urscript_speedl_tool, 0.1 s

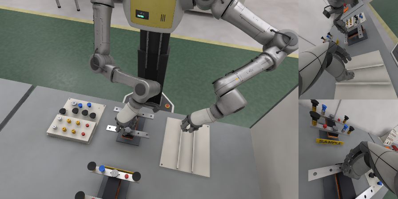R -61 755 383, 0 100 0, -78 0 -62, 20, tips 15 31 134, 26 69 136, 6 66 135, -11 47 60. L 239 726 387, 0 100 0, 98 0 18, 40, tips 14 -23 134, 26 -79 135, 7 -79 135, -11 -43 71. Base. Camera 860, 4 80 60, 100 -5 0

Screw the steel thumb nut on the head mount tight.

speedl(in_tool([0.000, 0.000, 0.000, 0.00, 0.00, 0.00]), a=5) # right
rq_move(243) # right
set_thumb([0.010, -0.090, 0.029]) # right
set_index([0.000, 0.060, 0.020]) # right
set_middle([0.000, 0.040, 0.010]) # right
set_ring([0.000, 0.000, 0.000]) # right
speedl(in_tool([0.000, 0.000, 0.000, 0.00, 0.00, 0.00]), a=5) # left
rq_move(158) # left
set_thumb([0.000, 0.000, 0.000]) # left
set_index([0.000, 0.000, 0.000]) # left
set_middle([0.000, 0.000, 0.000]) # left
set_ring([0.000, 0.000, 0.000]) # left
set_base([0.000, 0.000, 0.00])
